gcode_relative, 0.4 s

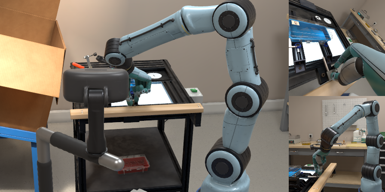R 306 435 914, 0 0 -100, 100 -4 0, 7, tips 18 38 148, 19 74 149, 7 52 89, -12 48 79, -26 47 71. Camera -1060 -541 1677, 76 51 -41, 57 -82 3

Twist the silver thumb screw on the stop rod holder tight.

G91 G1 X-0.4 Y-0.4 Z-0.2 A0.0 B0.0 C0.0 S0.8
M100 (thumb) -0.3 5.6 0.4
M100 (index) 0.2 -4.3 0.0
